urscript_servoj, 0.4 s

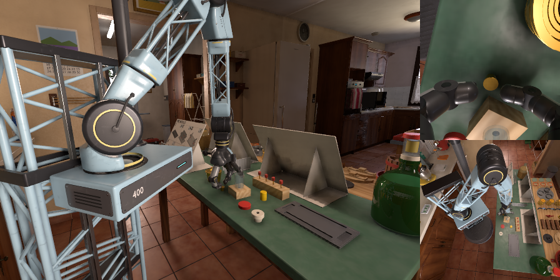R joints -52 33 17 137 -38 15 29, 231 399 828, 0 0 -100, 28 96 0, 26, tips 0 -27 158, 30 124 157, 0 23 159, -30 124 158. Torso joints 505. Base. Camera 492 -394 1210, -36 91 -21, 93 36 -3
servoj([-0.9032, 0.5728, 0.2936, 2.3848, -0.6629, 0.2608, 0.5119])
rq_move(212)
set_thumb([0.000, -0.027, 0.158])
set_index([0.030, 0.124, 0.157])
set_middle([0.000, 0.023, 0.159])
set_ring([-0.030, 0.124, 0.158])
set_torso([0.505])
set_base([0.000, 0.000, 0.0000])

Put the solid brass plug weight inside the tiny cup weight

servoj([-0.9434, 0.5944, 0.2532, 2.3828, -0.6820, 0.2297, 0.5368])
rq_move(230)
set_thumb([0.000, -0.020, 0.158])
set_index([0.030, 0.125, 0.158])
set_middle([0.000, 0.017, 0.160])
set_ring([-0.030, 0.125, 0.156])
set_base([0.000, 0.000, -0.0001])
